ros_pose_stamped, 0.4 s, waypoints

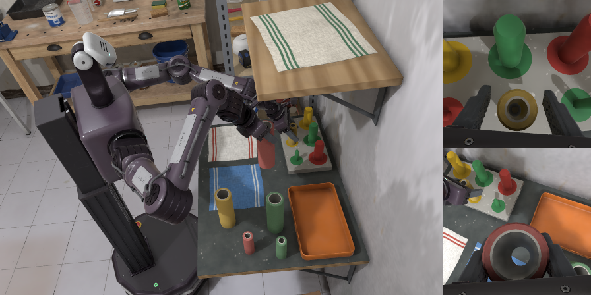R 488 -324 334, 56 5 -83, 9 -100 0, 53. L 703 -152 84, 49 -28 -83, -50 -86 -1, 62. Base. Camera 125 -1017 1114, 20 66 -72, 91 -40 -12
right_pose: {position: {x: 0.4879, y: -0.3243, z: 0.3338}, orientation: {x: -0.955, y: -0.041, z: -0.294, w: 0.012}}
right_gripper: {position: 0.0532}
left_pose: {position: {x: 0.7035, y: -0.1519, z: 0.0841}, orientation: {x: 0.923, y: -0.250, z: 0.285, w: 0.073}}
left_gripper: {position: 0.0621}
base: {forward: 0.0000, left: 0.0000, turn_left: 0.000}

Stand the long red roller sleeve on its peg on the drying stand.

right_pose: {position: {x: 0.4877, y: -0.3240, z: 0.3341}, orientation: {x: -0.955, y: -0.041, z: -0.294, w: 0.012}}
right_gripper: {position: 0.0476}
left_pose: {position: {x: 0.6923, y: -0.1410, z: 0.1072}, orientation: {x: 0.922, y: -0.249, z: 0.286, w: 0.073}}
base: {forward: 0.0001, left: 0.0000, turn_left: 0.001}
